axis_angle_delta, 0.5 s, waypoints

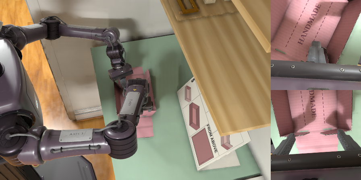R 527 -29 74, 7 25 -97, 96 -27 0, 100. L 524 132 37, 5 -47 -88, -99 -11 0, 0. Base. Camera 260 -675 1215, 21 54 -81, 93 -36 1

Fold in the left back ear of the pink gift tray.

right position: -0.3 -0.2 -1.3; rotation: -0.97 -0.11 0.23 0.9; gripper: 10.2
left position: 9.0 1.4 4.5; rotation: -0.26 -0.11 0.96 12.9; gripper: 0.0
base: 0.0 0.0 0.0
